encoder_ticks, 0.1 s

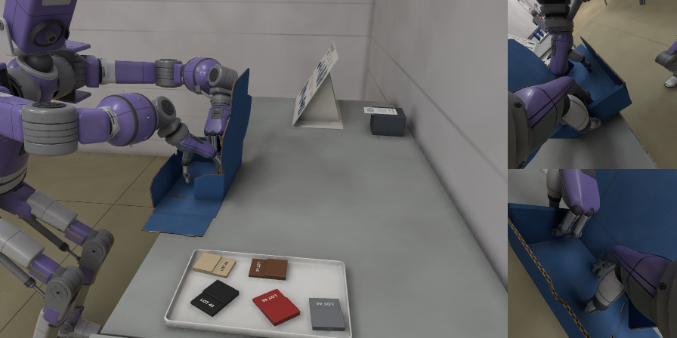R joints 129 35 -100 108 57 -60 62, 566 -34 797, 0 0 -100, 93 38 0, 64, tips 13 8 124, 21 88 126, 4 87 125, -12 88 121. L joints 118 37 -77 82 104 -75 -51, 572 104 819, 4 11 -99, 4 99 12, 5, tips 16 -33 125, 23 -53 124, 5 -53 122, -11 -42 51. Torso joints 260. Base. Camera 849 -1053 1300, -13 90 -41, 99 14 1
3515,2450,910,3280,2693,1364,2753,64,13,8,124,21,88,126,4,87,125,-12,88,121,3389,2474,1171,2979,3234,1190,1463,5,16,-33,125,23,-53,124,5,-53,122,-11,-42,51,260,0,0,2048

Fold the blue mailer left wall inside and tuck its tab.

3498,2449,899,3276,2673,1375,2760,64,15,8,125,21,87,126,5,87,125,-12,89,121,3379,2471,1153,2954,3252,1194,1446,0,16,-43,122,23,-51,123,6,-52,122,-11,-43,53,260,0,0,2048
